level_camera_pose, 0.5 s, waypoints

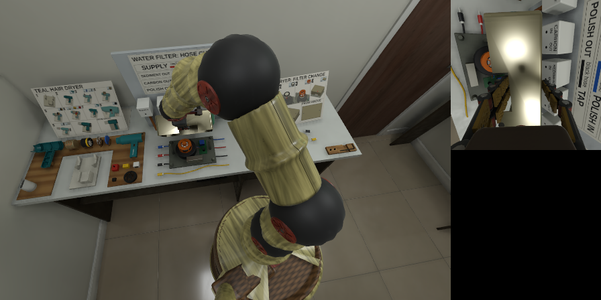R -194 702 589, -8 84 54, -13 -55 83, 65. Head -32 59. Camera 993, 0 86 51, 100 0 0
R451675397492584554487445583065 E500500

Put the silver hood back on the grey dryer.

R451688396490573567489432573056
